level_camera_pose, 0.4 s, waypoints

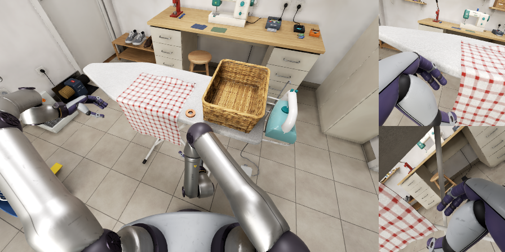R -23 767 427, -75 25 61, 63 2 77, 54, tips 17 16 137, 26 87 138, 5 87 138, -15 87 134. L -440 574 542, 72 69 13, 9 8 -99, 54, tips 16 -16 137, 26 -86 138, 5 -87 138, -15 -87 134. Camera 1436, 0 79 61, 100 0 0
R494692357425525561563502577054t500500500i500500500m500500500r500500500 L390644386572569513509508401054t500500500i500500500m500500500r500500500

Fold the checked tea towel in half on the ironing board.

R492692358425526561563502577054 L388661385580556523528500404053t500499500r500501500
